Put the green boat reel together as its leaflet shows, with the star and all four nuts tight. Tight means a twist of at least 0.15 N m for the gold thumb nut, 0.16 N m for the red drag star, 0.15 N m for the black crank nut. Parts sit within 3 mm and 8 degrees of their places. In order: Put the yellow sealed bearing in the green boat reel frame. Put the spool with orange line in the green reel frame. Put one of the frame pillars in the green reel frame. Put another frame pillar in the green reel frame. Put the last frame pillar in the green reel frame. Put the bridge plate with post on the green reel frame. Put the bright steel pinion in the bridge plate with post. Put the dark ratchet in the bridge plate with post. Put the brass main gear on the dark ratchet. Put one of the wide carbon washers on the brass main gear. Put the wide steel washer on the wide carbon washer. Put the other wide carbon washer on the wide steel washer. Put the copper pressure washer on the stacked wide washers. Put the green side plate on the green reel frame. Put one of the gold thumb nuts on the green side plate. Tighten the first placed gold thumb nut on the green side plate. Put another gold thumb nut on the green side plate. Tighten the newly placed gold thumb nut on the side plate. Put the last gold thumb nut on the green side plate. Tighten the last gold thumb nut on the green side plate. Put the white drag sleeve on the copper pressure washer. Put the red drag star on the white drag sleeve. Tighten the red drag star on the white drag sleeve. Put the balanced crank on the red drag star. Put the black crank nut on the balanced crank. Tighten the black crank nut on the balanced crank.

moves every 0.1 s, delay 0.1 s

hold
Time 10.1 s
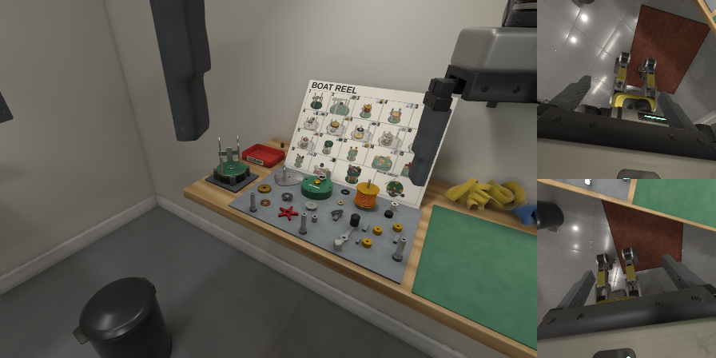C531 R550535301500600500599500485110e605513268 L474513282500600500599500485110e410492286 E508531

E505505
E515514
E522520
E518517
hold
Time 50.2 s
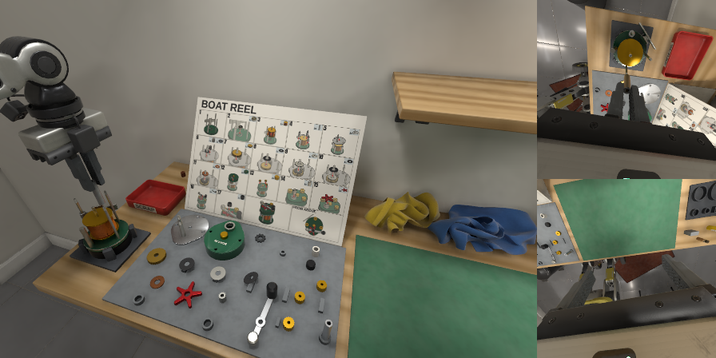C536 R598534287500600500597500477110e622511227 L416576348500600500539500592011e384527283 E513536

L500505499
L500506500
L500506500
L500505500
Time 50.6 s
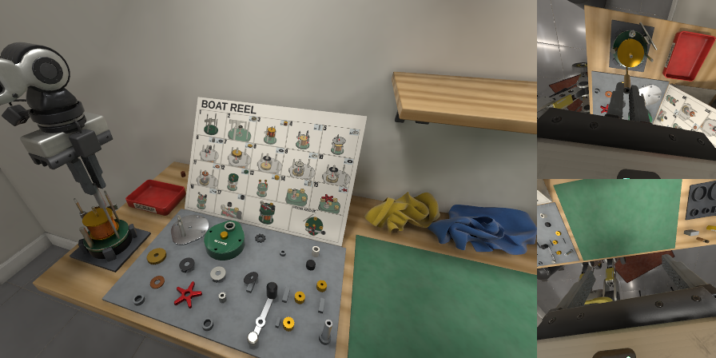C536 R598534287500600500597500477110e622511227 L416578347500600500539500592011e383527283 E513536

hold
hold
hold
L500512500
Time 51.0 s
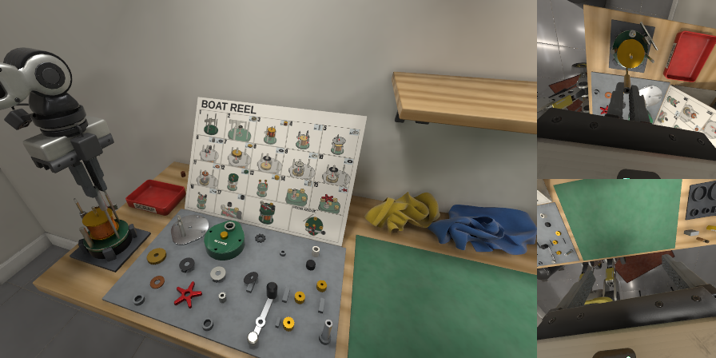C536 R598534287500600500597500477110e622511227 L416580347500600500539500592011e383528283 E513536

L500524499
L500531499
L499532500
L499531500
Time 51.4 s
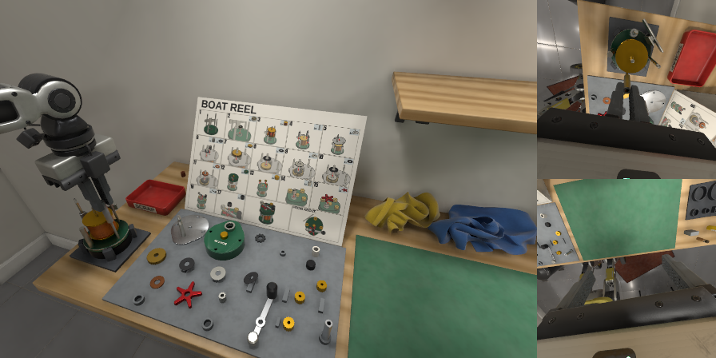C536 R598534287500600500597500477110e622511227 L416590347500600500539500592011e383530283 E513536

L499528500
L499521500
L499513499e502499502
hold
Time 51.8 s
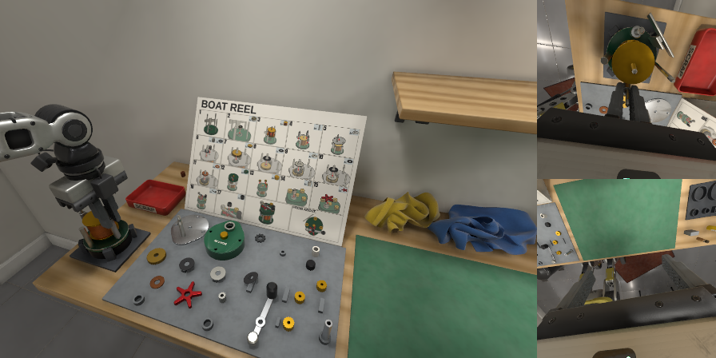C536 R598534287500600500597500477110e622511227 L416600347501600500539500592011e384533284 E513536

hold
hold
L499501499499500500514
L499501500499500500508
L500501500
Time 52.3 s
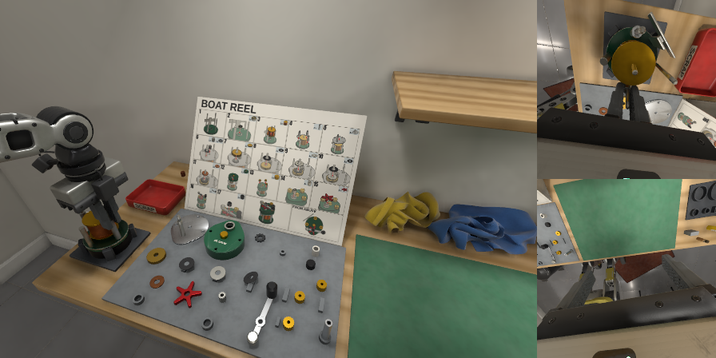C536 R598533287500600500597500477110e622511227 L416601347500600500539500592022e384532284 E513536

hold
L501492500
L500478500
L502465500
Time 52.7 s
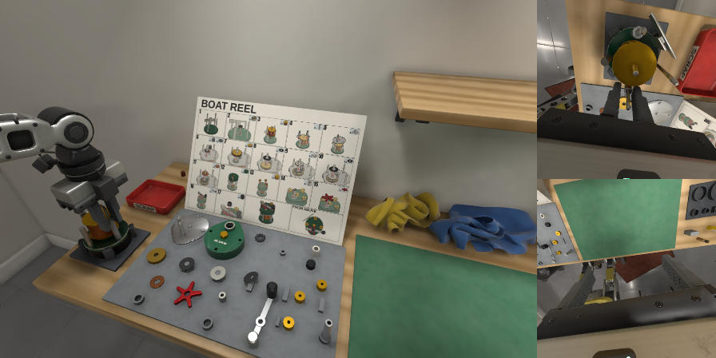C536 R598533287500600500597500477110e622511227 L416600347500600500539500592019e384532284 E513536

L504456499
L514461495500502500500
L529476487500505500500
L541491482500507500505
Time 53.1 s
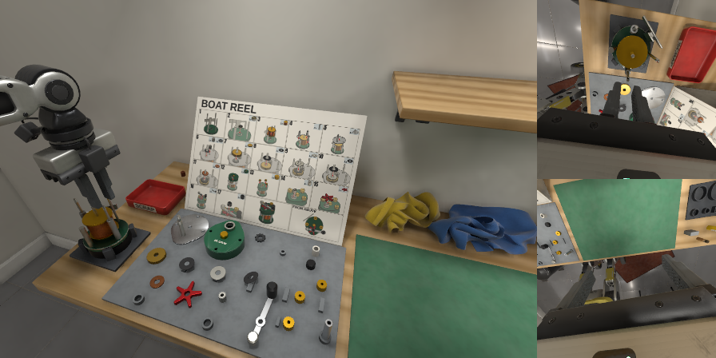C536 R598533287500600500597500477110e622511228 L418585347500600500540500592019e383528283 E513536

L546501481500507500500e508494510
L548507480499507500500e511494514
L548509479499508500500e513496516
L548509478500508500500e516496518
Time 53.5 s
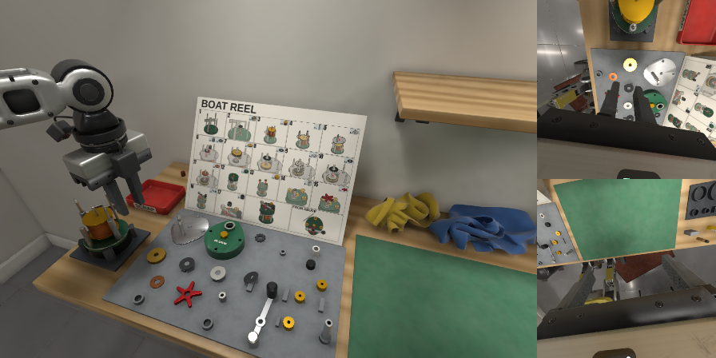C536 R598533287500600500597500477110e622511227 L436582339500600500549500587024e387526288 E513536

L547508478500507500500e518496519
L547508479500507499500e522497521
L548508479500508499500e527497523
L548508480500508500500e531496524
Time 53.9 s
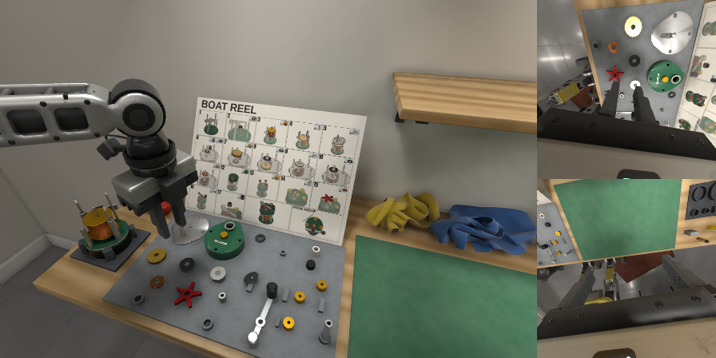C536 R598534287500600500597500477110e622511227 L459587328500600500560500580024e395525296 E513536

L547508480499507500500e535498524
L547508480499507499500e537498522
L547508480500508499500
L547508479500508499500
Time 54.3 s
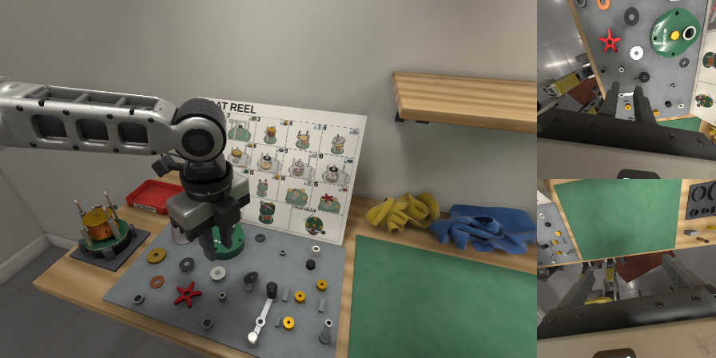C536 R598533287500600500597500477110e622511227 L481590319500600500569501573024e411523307 E513536

L547507478500507499500
L547507478500507500500
L548509478500508500500e551502510
L547511479500508499500
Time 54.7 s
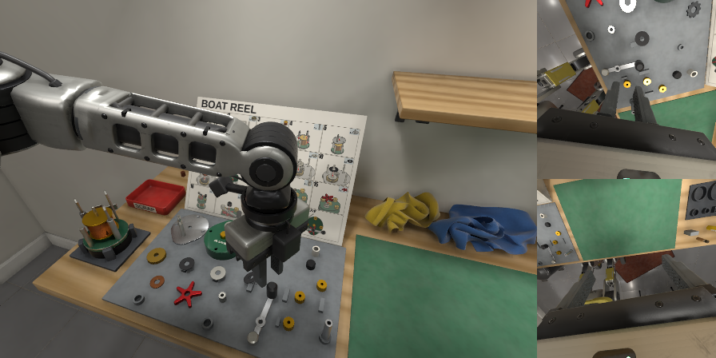C536 R598533287500600500597500477110e622511227 L499593310500600500576500566024e431524314 E513536

L543513481500507499500
L533517486500505499500
L517522493
L506520498500501500500
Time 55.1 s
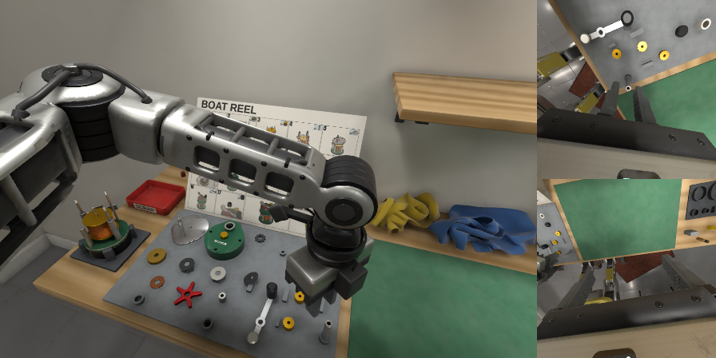C536 R598534287500600500597500477110e622511227 L520600301500600499583500556024e451528315 E513536

hold
L500502500
hold
hold
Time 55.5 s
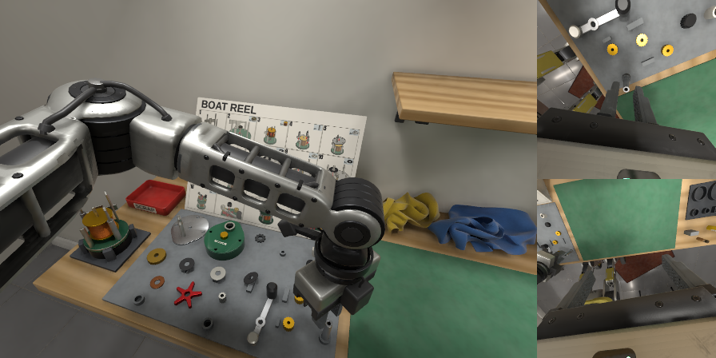C536 R598534287500600500597500477110e622511227 L521605300500600499583501555024e453531315 E513536

L500507500
L501513499
L501513499
L500510500
L500506500
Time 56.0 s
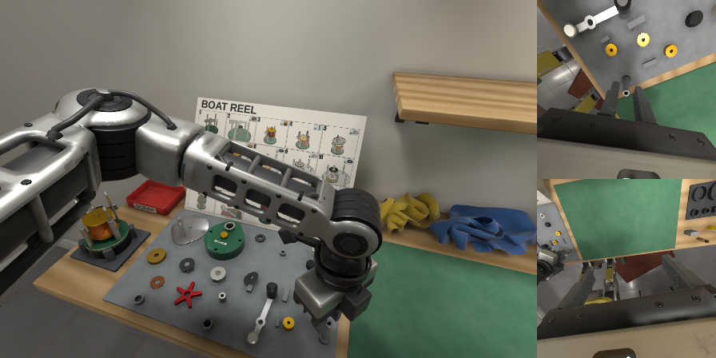C536 R598534287500600500597500477110e622511227 L522609300500600499583501555024e454534315 E513536

hold
hold
L500500500500500500476
hold
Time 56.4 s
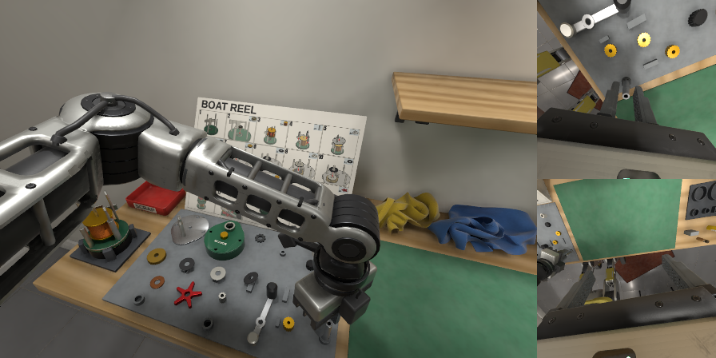C536 R598534287500600500597500477110e622511227 L522611300500600499583501555024e454535315 E513536

hold
hold
hold
hold
L500492501e499492500
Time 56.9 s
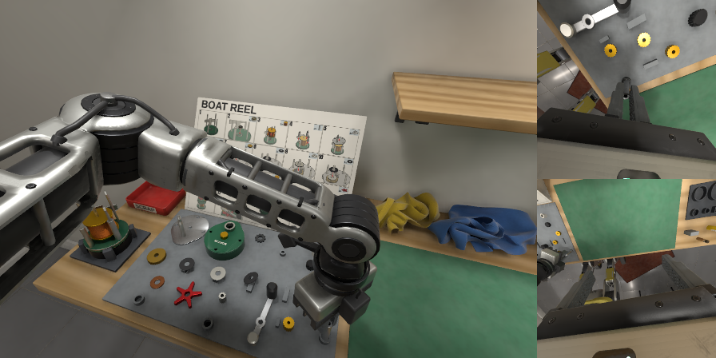C536 R598534287500600500597500477110e622511227 L522611300500600499583501555011e454535315 E513536

L499482501
L493473503500501500500
L485469508500502500500
L473475515500503500500
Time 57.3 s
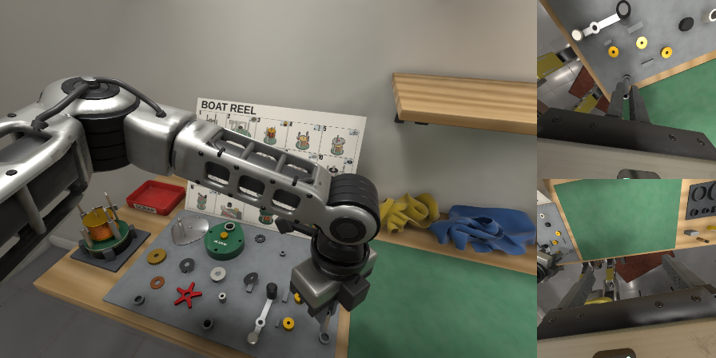C536 R598534287500600500597500477110e622511227 L519602301500600500584500555011e452530315 E513536

L461484521500505500500
L456488525500506500500e452492495
L455488525500506500500e453491491
L456488524500506501500
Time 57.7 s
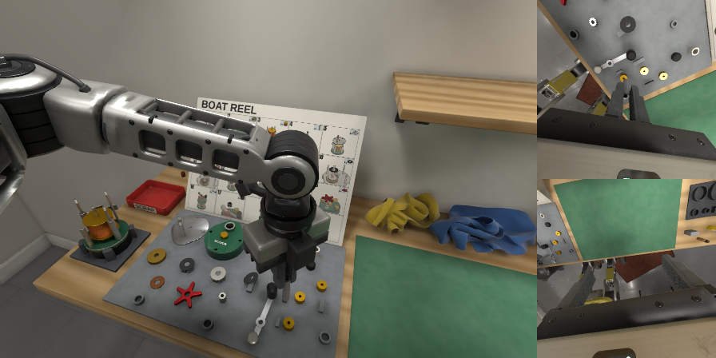C536 R598534287500600500597500477110e623511227 L503594311501600500588499548011e434525315 E513536

L456489524500506501500
L455489524500506501500
L455489525500506500500
L456488525500506500500
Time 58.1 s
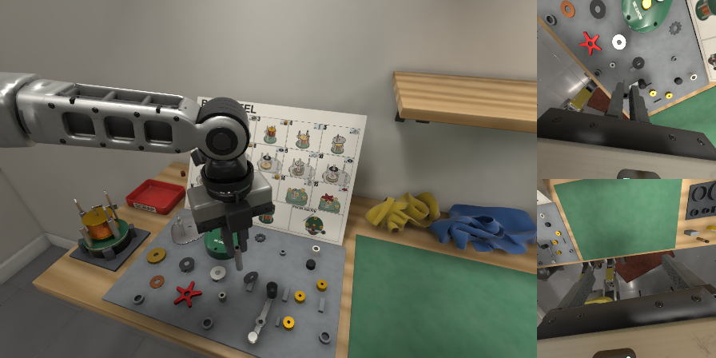C536 R598533287500600500597500477110e622511227 L483589322500600500592500540011e415524309 E513536

L456487524500506501500e469498481
L456488524500506501500e474498482
L456488524500506501500e476500482
L456488524500506500500e481500484
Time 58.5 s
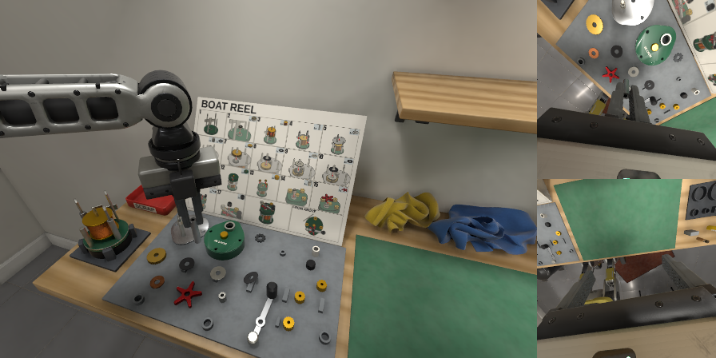C536 R598534287500600500597500477110e622511227 L463583333500600499595500531011e401524300 E513536

L456488524500506500500
L456489524501506501500
L457489524501506501500
L457488524500506500500
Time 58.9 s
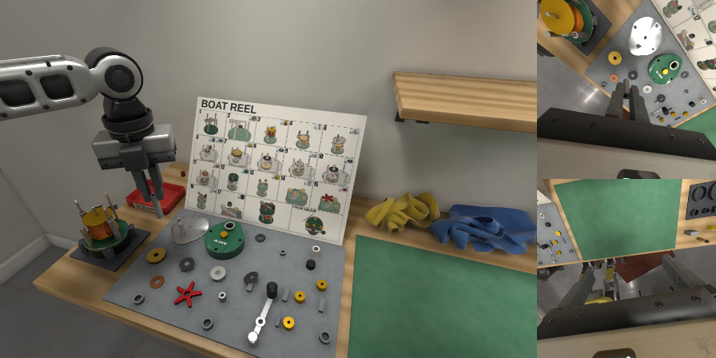C536 R598533287500600500597500477110e622511227 L446579342500600500597500523011e393524294 E513536

L456488525500506500500
L456489525500506501500e498497497
L456489524500506501500e501495500
L458491523501506501500
